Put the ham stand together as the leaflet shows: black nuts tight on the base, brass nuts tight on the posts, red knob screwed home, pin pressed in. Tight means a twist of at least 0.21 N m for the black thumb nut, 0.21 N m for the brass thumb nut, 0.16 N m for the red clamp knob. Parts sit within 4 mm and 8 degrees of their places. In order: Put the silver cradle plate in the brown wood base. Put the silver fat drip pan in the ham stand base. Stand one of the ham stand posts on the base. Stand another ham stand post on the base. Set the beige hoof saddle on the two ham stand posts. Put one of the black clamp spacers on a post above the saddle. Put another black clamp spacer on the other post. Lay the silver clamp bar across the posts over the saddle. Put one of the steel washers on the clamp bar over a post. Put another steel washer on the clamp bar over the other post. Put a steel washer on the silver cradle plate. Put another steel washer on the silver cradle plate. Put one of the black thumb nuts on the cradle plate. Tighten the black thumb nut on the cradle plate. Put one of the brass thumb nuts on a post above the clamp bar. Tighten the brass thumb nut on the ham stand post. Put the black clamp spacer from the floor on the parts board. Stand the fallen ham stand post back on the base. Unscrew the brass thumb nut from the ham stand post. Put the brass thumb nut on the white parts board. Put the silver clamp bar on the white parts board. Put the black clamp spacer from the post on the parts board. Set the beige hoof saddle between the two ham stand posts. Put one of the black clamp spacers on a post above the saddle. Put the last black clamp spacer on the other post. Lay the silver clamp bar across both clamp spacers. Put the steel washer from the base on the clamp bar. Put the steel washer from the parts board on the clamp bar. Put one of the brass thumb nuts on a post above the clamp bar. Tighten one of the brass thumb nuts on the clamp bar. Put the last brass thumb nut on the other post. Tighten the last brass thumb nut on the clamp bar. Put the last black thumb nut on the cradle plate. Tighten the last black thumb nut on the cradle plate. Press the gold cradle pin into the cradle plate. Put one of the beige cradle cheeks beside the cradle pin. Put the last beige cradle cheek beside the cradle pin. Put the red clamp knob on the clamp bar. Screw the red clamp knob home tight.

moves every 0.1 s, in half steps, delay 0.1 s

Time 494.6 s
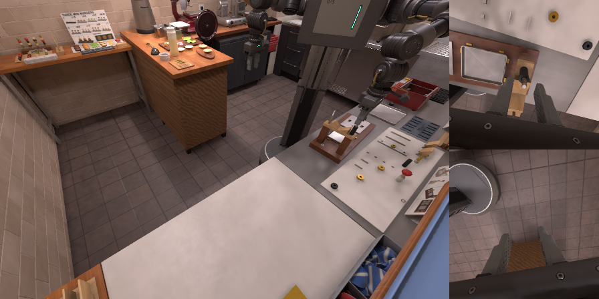C546 R537604505500600500424500435042e504521554 L647623414501600499423500436032e699529436

L605522476
L608548475502500501500
L603558475
L600560478
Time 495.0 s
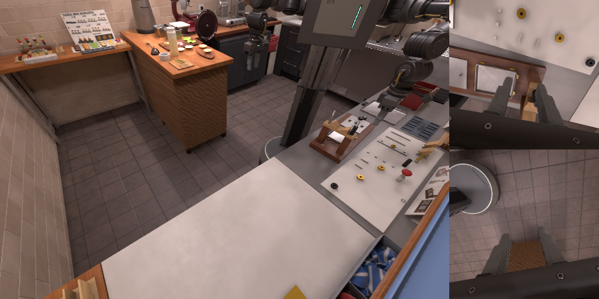C546 R537604505500600500424500435042e504521554 L665624410500600499423500436036e715529435

L597560479500500500503
L598562482e562530506
L599562480
L600562478500500500494
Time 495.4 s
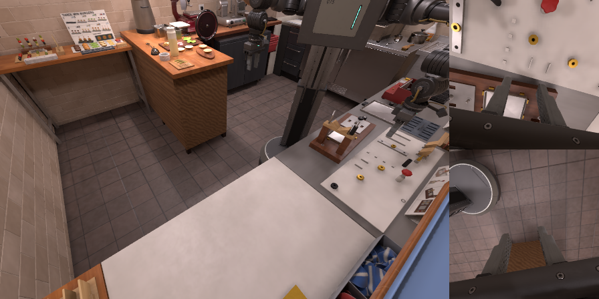C546 R537604505500600500424500435042e504521554 L685636406501600500423501436039e728536436

L600564478
L595562479e553552513
L597564479e550554516
L593564480e539546516
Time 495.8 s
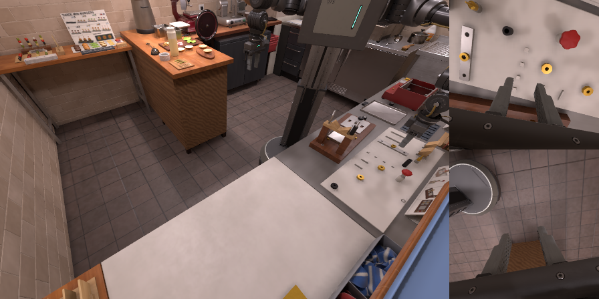C546 R537604505500600500424500435042e504521554 L704648402501600501423501436033e739544438

L585564483e525538513
L564558487e513536510
L536548491e501530507
L513532495
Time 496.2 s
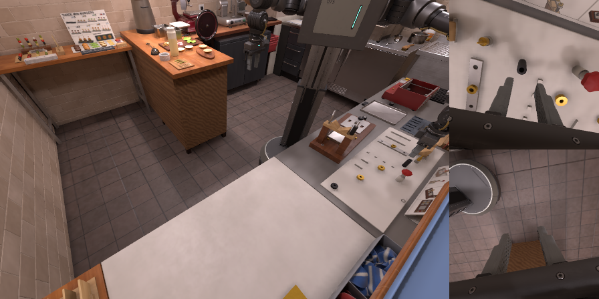C546 R537604505500600500424500435042e504521554 L720661399500600501423501436033e744552440

L503514499
hold
hold
hold
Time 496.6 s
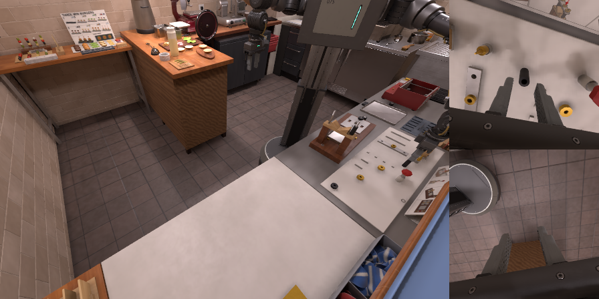C546 R537604505500600500424500435042e504521554 L722665398501600500423501436033e743555440

L500510500499500502500
L500522500
L500530500
L500532500
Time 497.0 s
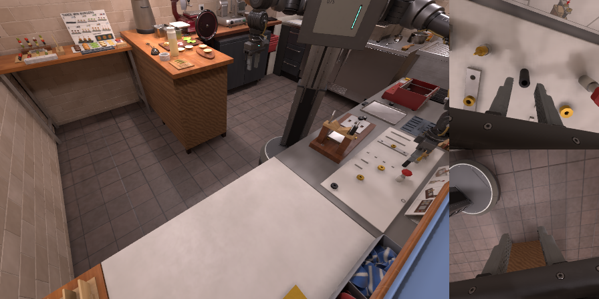C546 R537604505500600500424500435042e504521554 L722667398500600500423500436033e743557440

L500528500
L501524503
L500514500
hold
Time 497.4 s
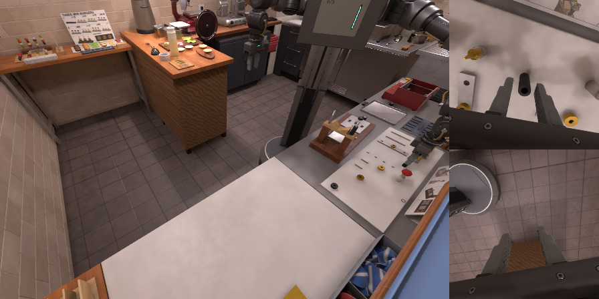C546 R537604505500600500424500435042e504521554 L722672398500600500423500436033e741561441

hold
L500498500500500500466
hold
hold
hold
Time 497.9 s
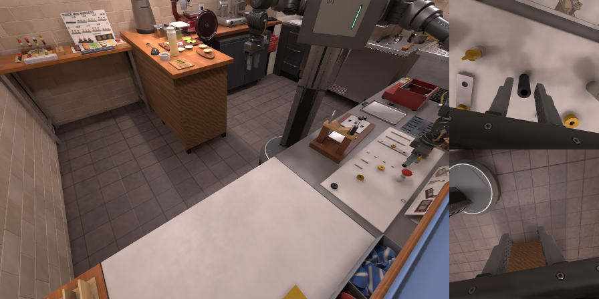C546 R537604505500600500424500435042e504521554 L722673398500600500423500436033e740561441

hold
hold
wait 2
L500482500
L497462503
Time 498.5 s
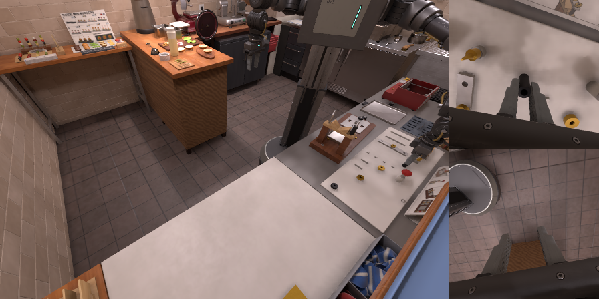C546 R537604505500600500424500435042e504521554 L722673398500600500423500436016e740561441

L477438510
L450426523
L419422534
L398424542
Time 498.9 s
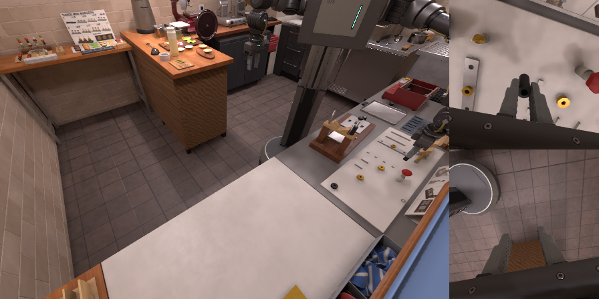C546 R537604505500600500424500435042e504521554 L716661400500600499423499436016e744554440

L388426547
L385428548
L383430549
L384432550e436464482
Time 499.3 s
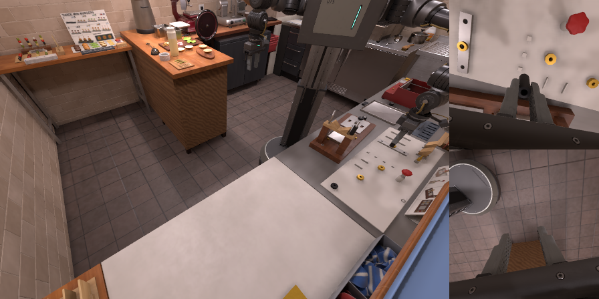C546 R537604505500600500424500435042e504521554 L694647409500600499423499436016e740546438

L383430549e426460485
L384430550e418460488
L384430550e415462491
L385432548e409460495
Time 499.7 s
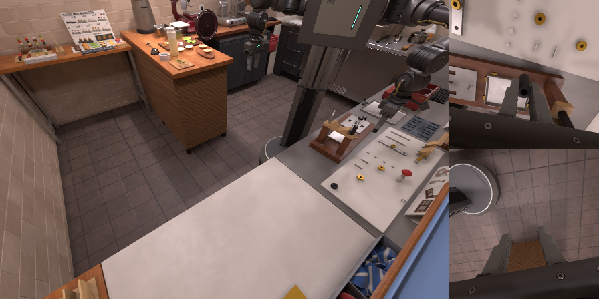C546 R537604505500600500424500435042e504521554 L672633419500600500423500436016e726539435

L385432548e400444502
L383432549e395440509
L382434551e389440517
L384440552e391446524
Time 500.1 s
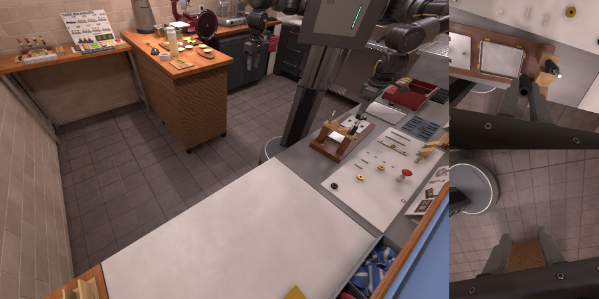C546 R537604505500600500424500435042e504521554 L649620428500600500423500436016e708529435

L390454548e398458527
L405476541e411480526
L435502527
L469518513
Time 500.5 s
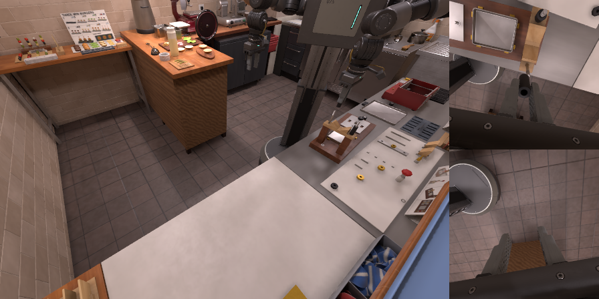C546 R537604506500600500424500435042e504521554 L629613437500600500423500436016e687521440

L492518503
hold
hold
L500500500
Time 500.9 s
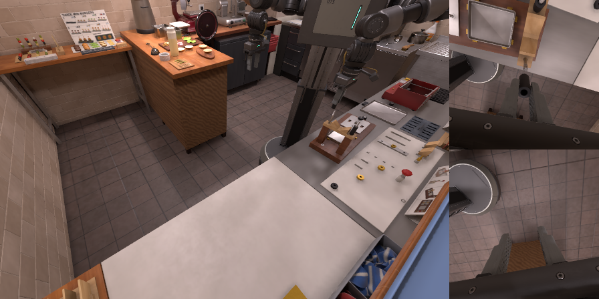C546 R537604505500600500424500435042e504521554 L626615437500600500423500436016e683523441

hold
L502502496
L510504487
L515506485
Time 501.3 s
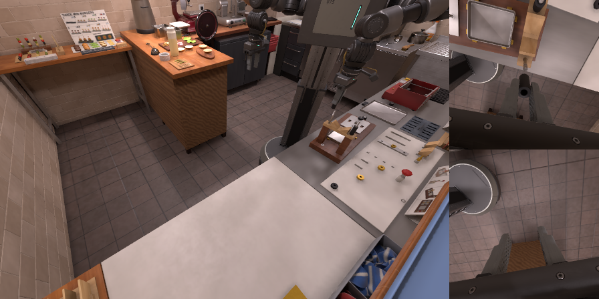C546 R537604505500600500424500435042e504521554 L626615437500600500423500436016e683523441

L512508487
L507510494
L501510498
L500508500
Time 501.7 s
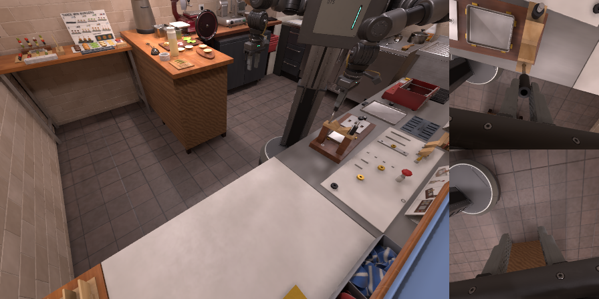C546 R537604505500600500424500435042e504521554 L628617435500600500423500436016e685524440

L499506502
L500506500
hold
hold
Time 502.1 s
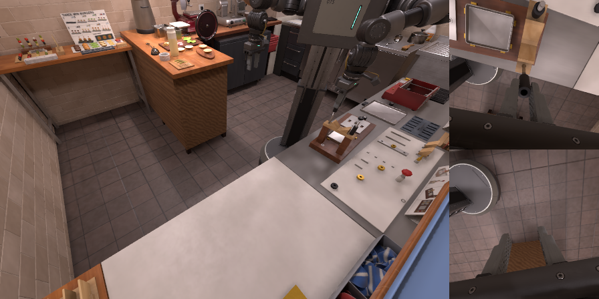C546 R537604505500600500424500435042e504521554 L628619435500600500423500436016e685525440

hold
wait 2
L502514501
L502530501
L502544501
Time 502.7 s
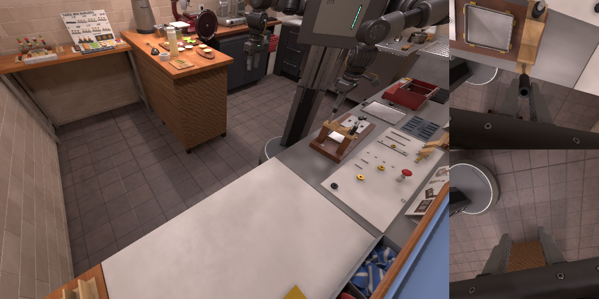C546 R537604505500600500424500435042e504521554 L628620435500600500423500436016e685526440

L500548500
L502552501
L502550501
L502540501
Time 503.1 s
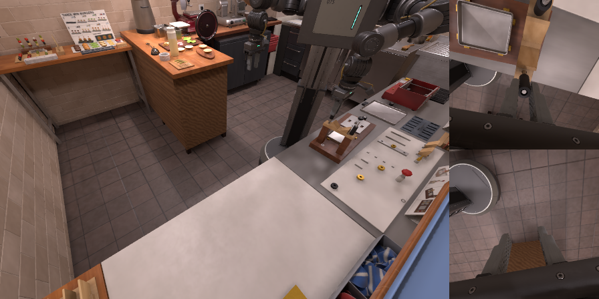C546 R537604505500600500424500435042e504521554 L628630435500600500423500436016e683532439

L500528500
L500518500
L500512500
hold
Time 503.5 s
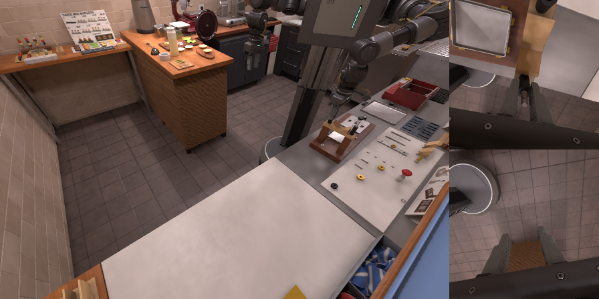C546 R537604505500600500424500435042e504521554 L629635435500600500423500436016e683537439

L502502501
hold
hold
L500500500501500498516
hold
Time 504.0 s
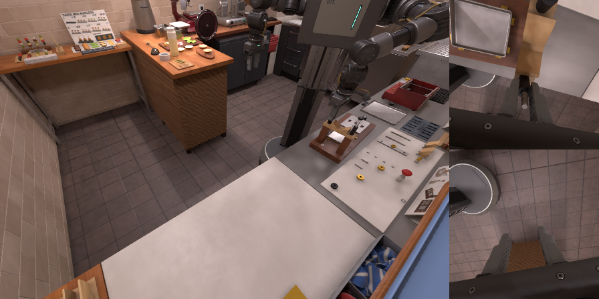C546 R537604505500600500424500435042e504521554 L629636435500600500423500436016e683537439

hold
hold
hold
hold
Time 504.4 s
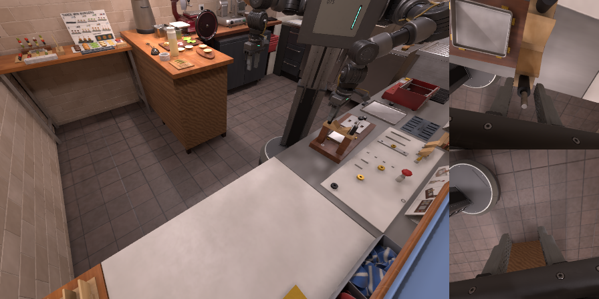C546 R537604505500600500424500435042e504521554 L629636435500600500423501436032e682537439

L500490500
L500472500
L502442501e511454500
L504412500e516430502
L533418498500500500510
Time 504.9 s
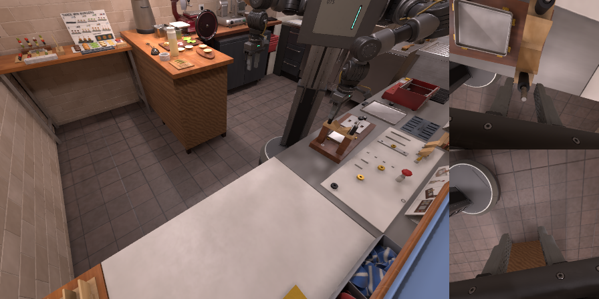C546 R537604505500600500424500435042e504521554 L629631435500600500423500436032e683534439

L581460497
L622514494
L638546490502502501500
L636562491
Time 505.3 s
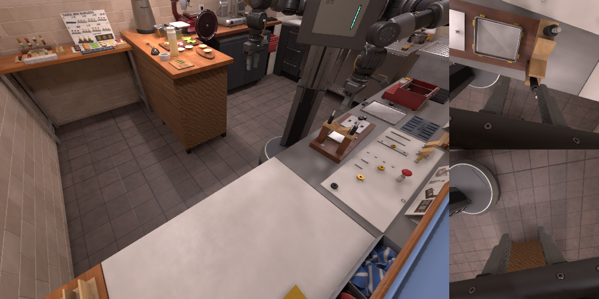C546 R536604506501600500424500435042e504521554 L641621435500600500423500436042e697526437

L630568493500504500500e614536491
L627568496e608538499
L624568497e608538506
L627568496500502500500e611544513
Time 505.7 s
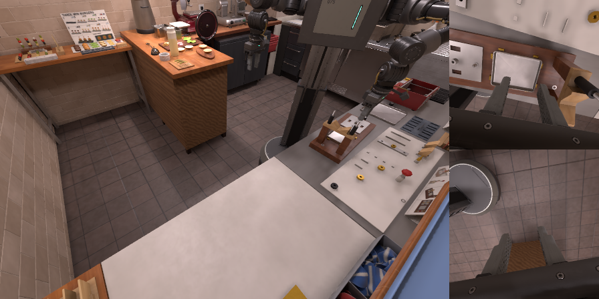C546 R537604505500600500424500435042e504521554 L667634433500600500422500438042e719533435

Re501500498 L629570492e615554521
L630572493500502500500e615556530
L630570493500502500500
L626570493500504500500e604548543
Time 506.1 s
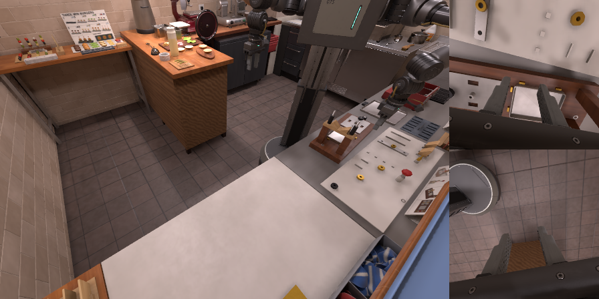C546 R537604505500600500424500435042e504521554 L692648432500600500421500438042e742543439

L623570495e595550548
L619570495
L608566495
L581560497500502500500
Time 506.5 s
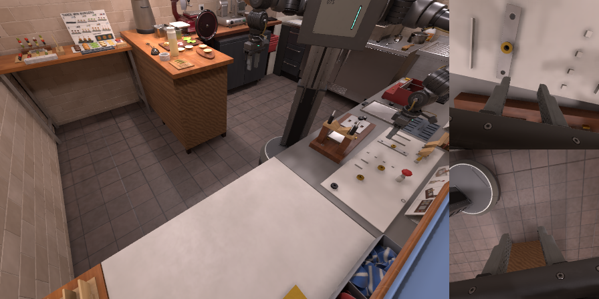C546 R537604505500600500424500435042e504521554 L716661431500600500420500440042e760552447

L546548498
L516532498
L503516499
hold
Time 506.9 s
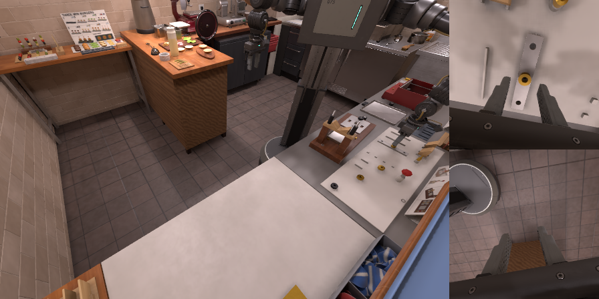C546 R537604505500600500424500435042e504521554 L728672430500600501419500441042e764557451

hold
hold
L500514500
L501530498498498499500
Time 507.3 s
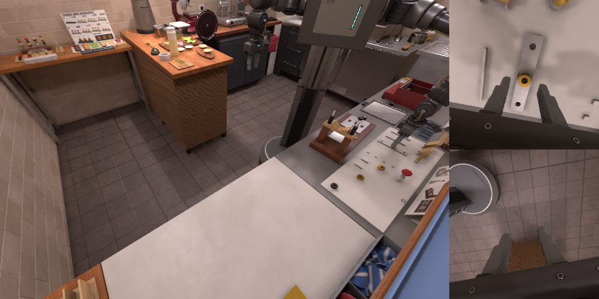C546 R537604505500600500424500435042e504521554 L728672430500600500420500441042e764557451

L501538498
L501532498
L500520500
hold
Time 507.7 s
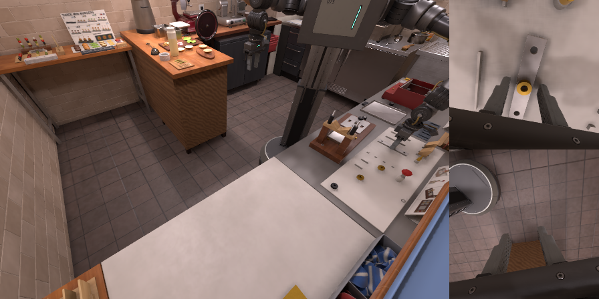C546 R537604505500600500424500435042e504521554 L728678430500600500420500440042e762561450

hold
L500498500499500502460
L500500500499500502460
L500500500500500500460
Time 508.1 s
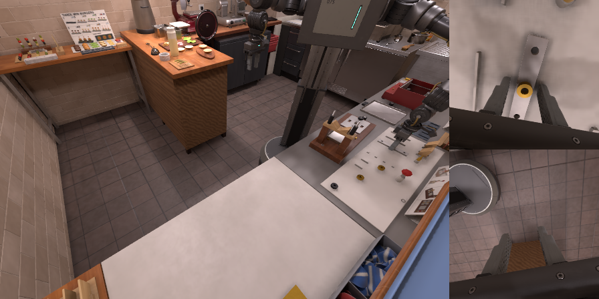C546 R537604505500600500424500435042e504521554 L728679430500600500420500440040e762562450

L500500500
hold
hold
L500484500
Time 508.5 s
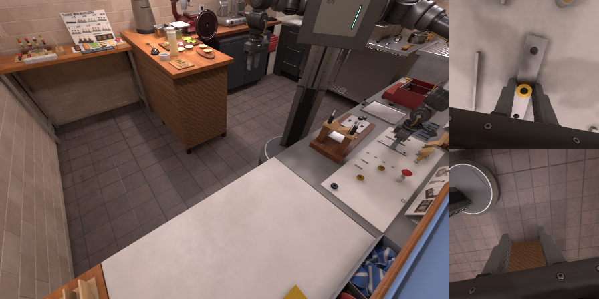C546 R537604505500600500424500435042e504521554 L728679430500600500420500440025e762562451

L496464498
L477438497
L454422496
L424414495
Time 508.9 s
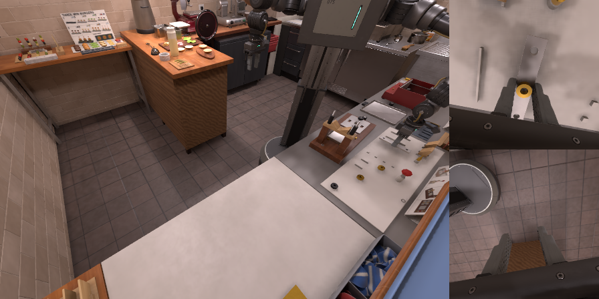C546 R537604505500600500424500435042e504521554 L725671430500600499420499440025e763559451

L402416492500498500500
L387418490
L386420488503498499500e421462456
L386422488502498501500e412458457
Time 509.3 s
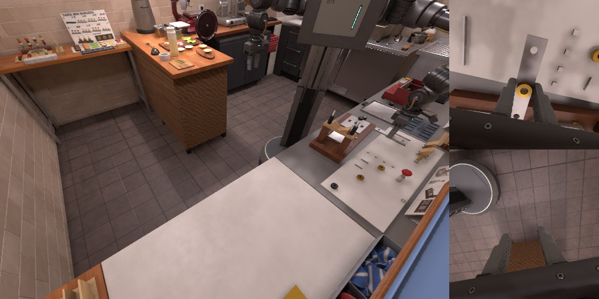C546 R537604505500600500424500435042e504521554 L707655428500600499421499439025e756552445

L385422490e411456463
L385422490500498500500
L383420489
L385424490501498498500
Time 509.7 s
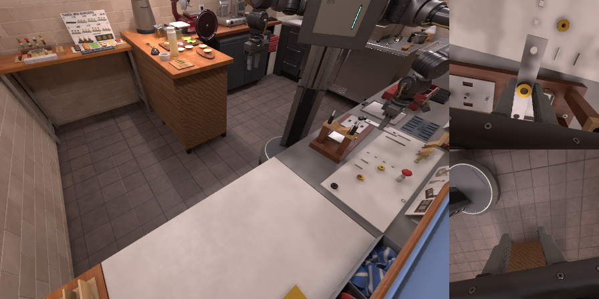C546 R537604505500600500424500435042e504521554 L685640425500600500421500438025e739544438

L385422490500498500500e393446486
L383426489500496500500e393434493
L382428488
L377436488e385452507
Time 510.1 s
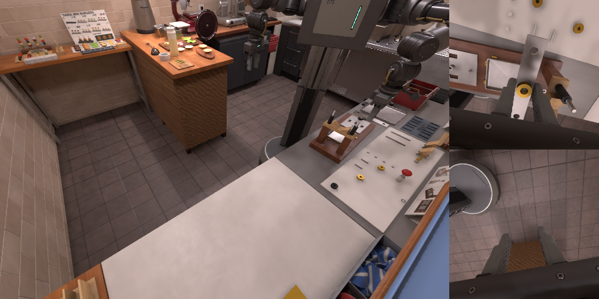C546 R537604505500600500424500435042e504521554 L662626423500600500423500437025e719534435

L375448489500498500500e375458515
L383472489e381474520
L400496491499498502500e398494521
L433516494e429516514
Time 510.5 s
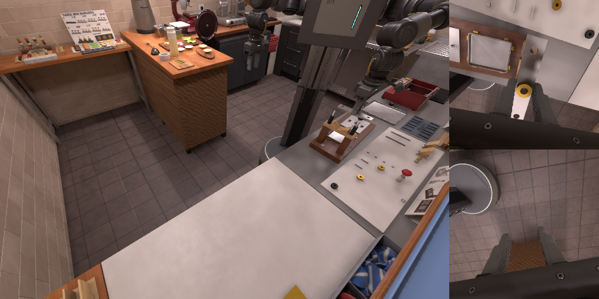C546 R537604505500600500424500435042e504521554 L639618421500600501423501436025e695526437

L469524496
L494518500
hold
L502500501500500500500
